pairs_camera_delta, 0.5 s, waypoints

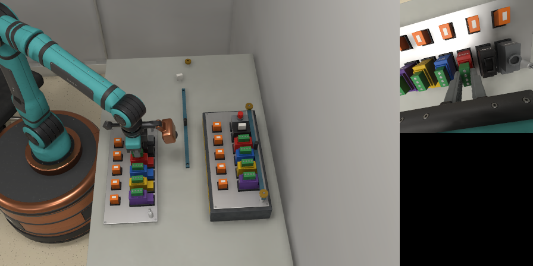R -219 64 1489, 0 59 80, -6 -80 59, 17. Camera 1338, 0 -59 -81

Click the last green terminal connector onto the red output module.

position x=+0 y=+9 z=+13 grip=-17
